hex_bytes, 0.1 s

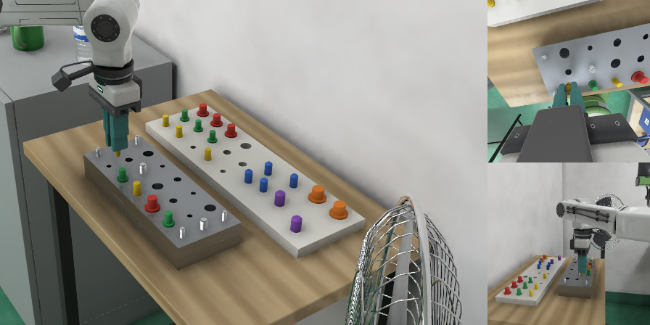R -189 670 1110, 0 100 0, 59 0 -81, 11. Base. Camera 1560, 3 54 84, 100 -5 0

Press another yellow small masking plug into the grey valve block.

7B1802817800800800FFF800800800
